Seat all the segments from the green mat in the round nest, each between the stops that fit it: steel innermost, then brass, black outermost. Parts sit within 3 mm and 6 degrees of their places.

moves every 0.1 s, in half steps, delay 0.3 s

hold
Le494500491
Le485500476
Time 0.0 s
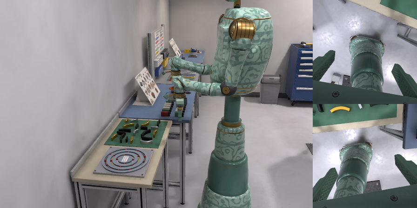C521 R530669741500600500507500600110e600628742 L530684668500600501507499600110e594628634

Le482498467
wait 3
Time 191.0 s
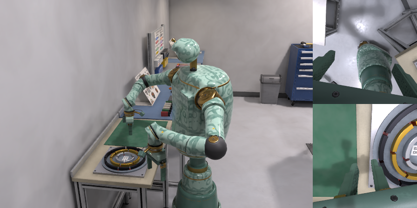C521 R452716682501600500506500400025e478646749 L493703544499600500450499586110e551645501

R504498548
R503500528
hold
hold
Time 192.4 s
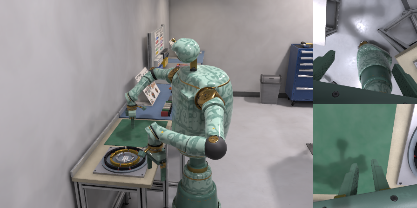C521 R454716705500600500506500400025e493638762 L493703544499600500450499586110e551646501

done
